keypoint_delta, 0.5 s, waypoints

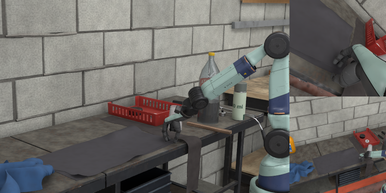R 132 607 1863, -2 100 2, -75 -3 66, 23, tips 15 28 124, 24 67 126, 6 66 125, -10 40 66, -21 39 59. Camera 1524, 1 22 98, 100 -2 0

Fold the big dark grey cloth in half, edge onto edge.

R499482499498500503505501498t501501499i500498500m500499500r500500500l500500500
